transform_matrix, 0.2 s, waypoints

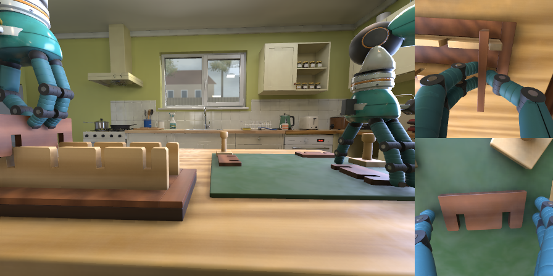R 367 -439 29, 0 0 -100, -89 46 0, 126, tips 0 -75 146, 12 74 147, -12 74 147. L 514 133 120, -3 -5 -100, 39 92 -6, 3, tips 0 9 144, 12 -12 146, -12 -12 146. Base. Head -21 4. Camera 181 -32 109, 93 -35 -8, -35 -94 0
right matrix: -0.460 -0.888 -0.003 0.367 -0.888 0.460 0.002 -0.439 -0.001 0.003 -1.000 0.029; gripper: 0.126; thumb: 0.000 -0.075 0.146; index: 0.012 0.074 0.147; middle: -0.012 0.074 0.147
left matrix: -0.919 0.394 -0.033 0.514 0.395 0.917 -0.048 0.133 0.011 -0.058 -0.998 0.120; gripper: 0.003; thumb: 0.000 0.009 0.144; index: 0.012 -0.012 0.146; middle: -0.012 -0.012 0.146
base: 0.000 0.000 0.000
head: -0.358 0.076

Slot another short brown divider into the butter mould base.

right matrix: -0.460 -0.888 -0.002 0.367 -0.888 0.460 0.002 -0.440 -0.001 0.003 -1.000 0.023; thumb: 0.000 -0.076 0.146
left matrix: -0.919 0.393 -0.033 0.513 0.394 0.918 -0.048 0.132 0.011 -0.057 -0.998 0.104; gripper: 0.000; thumb: 0.000 -0.019 0.127; index: 0.012 0.013 0.133; middle: -0.012 0.014 0.133
